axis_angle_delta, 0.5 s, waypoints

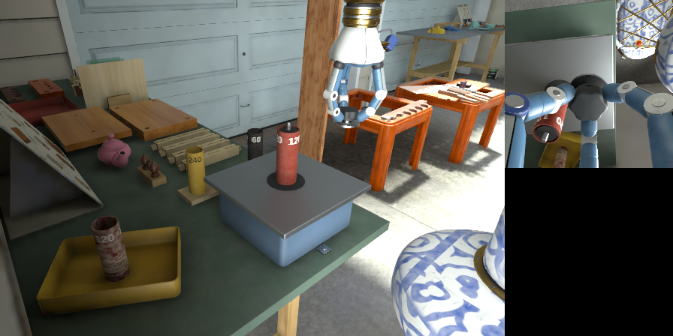R 401 26 154, 1 0 -100, -82 57 -1, 31, tips 0 -25 146, 21 12 146, -19 11 146. Camera 39 538 357, 69 -55 -47, -62 -78 0

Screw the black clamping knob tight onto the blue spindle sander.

position: 3.5 3.7 1.8; rotation: -0.01 0.02 1.00 20.9; gripper: 1.6; thumb: 0.0 1.5 -0.6; index: -1.8 -1.2 -1.0; middle: 1.8 -1.1 -1.0
